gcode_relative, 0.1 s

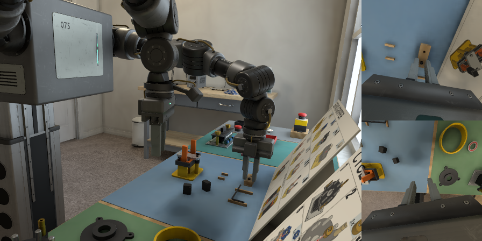R 440 -139 160, 0 0 -100, 11 -99 0, 30. L 647 88 28, 0 0 -100, 98 -17 0, 16. Base. Camera 654 -676 361, -28 93 -23, 95 30 4

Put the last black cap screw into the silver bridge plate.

T2 G91 G1 X0.0 Y0.0 Z0.0 A0.0 B0.0 C0.0 S0.2
